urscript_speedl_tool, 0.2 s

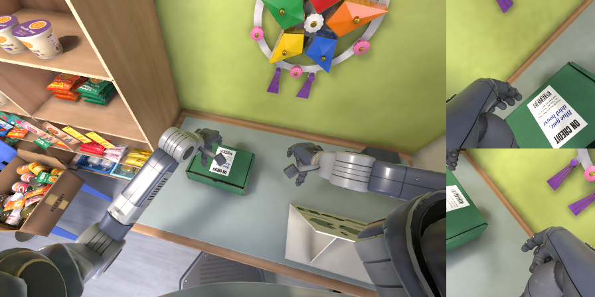R 221 551 281, -1 100 0, -10 0 99, 57, tips 15 -3 125, 15 96 126, 6 43 74, -10 40 66, -21 40 60. L -42 595 364, 2 100 3, -45 4 -89, 86, tips 15 4 124, 21 -98 125, 4 -97 125, -13 -98 121, -28 -96 107. Base. Head -6 57. Camera 1606, 0 84 54, 100 0 0

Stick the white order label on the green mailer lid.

speedl(in_tool([0.000, 0.000, 0.000, 0.00, 0.00, 0.00]), a=5) # right
rq_move(104) # right
set_thumb([0.000, 0.000, 0.000]) # right
set_index([0.000, 0.000, 0.000]) # right
set_middle([0.000, 0.000, 0.000]) # right
set_ring([0.000, 0.000, 0.000]) # right
set_little([0.000, 0.000, 0.000]) # right
speedl(in_tool([-0.159, 0.125, -0.120, -0.05, -0.01, 0.19]), a=5) # left
rq_move(17) # left
set_thumb([0.000, 0.005, -0.001]) # left
set_index([0.000, -0.006, 0.000]) # left
set_middle([0.000, -0.005, 0.000]) # left
set_ring([0.000, -0.005, 0.000]) # left
set_little([0.004, -0.005, -0.002]) # left
set_base([0.000, 0.000, 0.00])
set_head([0.00, 0.00])
